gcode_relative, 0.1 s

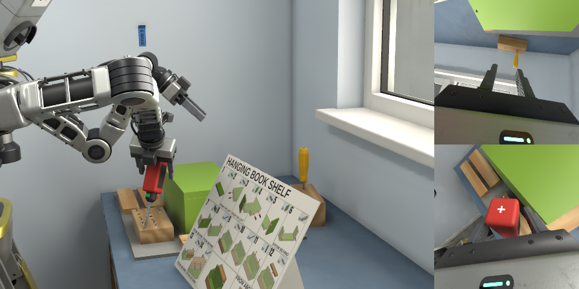R 420 42 185, 15 57 -81, 90 -42 -14, 72. L 564 116 317, 69 -21 -70, 28 96 -1, 40. Base. Camera 186 -1546 613, 24 95 -22, 97 -25 -3

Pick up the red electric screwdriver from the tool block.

T2 G91 G1 X-3.2 Y-7.6 Z-1.1 A1.3 B0.9 C-4.1 S75.6
